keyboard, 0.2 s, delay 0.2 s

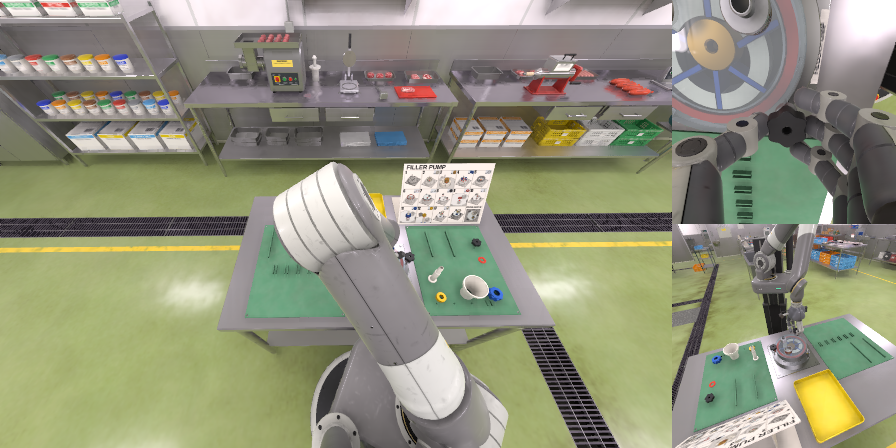R 126 795 361, 0 100 0, 3 0 -100, 31, tips 0 -25 175, 30 18 177, 0 29 179, -30 18 177. Base. Camera 911, 0 80 60, 100 0 0

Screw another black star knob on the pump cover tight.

> z10 thumb 0 -3 0 index 0 4 0 middle 0 4 0 ring 0 4 0
